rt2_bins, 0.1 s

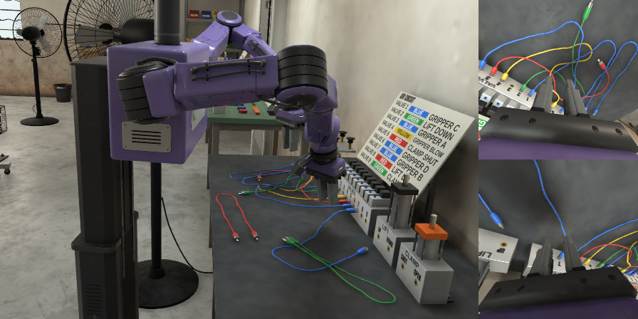R 477 48 99, 20 22 -95, -73 68 0, 23. L 378 309 163, 6 4 -100, -61 80 0, 23. Base. Camera 305 -1079 541, -6 95 -30, 100 8 5

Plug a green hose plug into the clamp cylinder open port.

0 123 123 128 128 128 140 192 128 128 128 128 128 128 191 128 128 128
